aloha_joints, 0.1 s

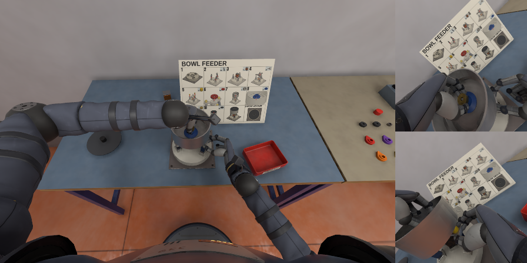R joints -13 16 -26 111 -15 -17 103, 468 -39 106, 46 83 -31, 88 -48 0, 15, tips 15 31 124, 24 60 125, 6 61 125, -10 43 56, -22 42 50. L joints 71 28 -91 112 34 -79 81, 502 25 164, 0 -1 -100, -99 15 0, 20, tips 15 -29 124, 25 -63 125, 6 -66 125, -10 -43 56, -22 -42 51. Torso joints 799. Base. Head 0 55. Camera 122 0 680, 57 0 -82, 0 -100 0
[1.239, 0.493, -1.591, 1.960, 0.595, -1.377, 1.409, 0.21, 0.015, -0.029, 0.124, 0.025, -0.063, 0.125, 0.006, -0.066, 0.125, -0.010, -0.043, 0.056, -0.022, -0.042, 0.051, -0.229, 0.277, -0.462, 1.929, -0.265, -0.303, 1.797, 0.15, 0.015, 0.031, 0.124, 0.024, 0.060, 0.125, 0.006, 0.061, 0.125, -0.010, 0.043, 0.056, -0.022, 0.042, 0.050, 0.799, 0.000, 0.000, 0.000, -0.001, 0.959]

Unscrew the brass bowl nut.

[1.216, 0.379, -1.566, 1.901, 0.577, -1.656, 1.702, 0.06, 0.016, -0.047, 0.119, 0.023, -0.054, 0.123, 0.006, -0.056, 0.121, -0.010, -0.043, 0.056, -0.021, -0.041, 0.051, -0.228, 0.279, -0.463, 1.931, -0.263, -0.307, 1.797, 0.00, 0.017, 0.041, 0.122, 0.022, 0.056, 0.123, 0.006, 0.054, 0.122, -0.010, 0.043, 0.056, -0.022, 0.042, 0.051, 0.799, 0.000, 0.000, 0.000, -0.001, 0.958]
